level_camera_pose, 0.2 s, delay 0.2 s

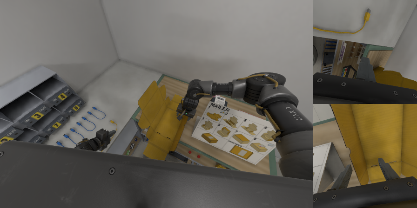R 191 667 341, 3 100 7, -89 -1 46, 70. L -282 671 228, 31 66 68, 21 -75 63, 0. Base. Head 7 56. Camera 788, 0 83 56, 100 0 0
R548667335503600507411499546070 L430668307531566568521425563000 B500500500 E500500

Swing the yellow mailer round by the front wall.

R555667329503600507414499552070 L430668307530566568521425563000 B509500534 E500499
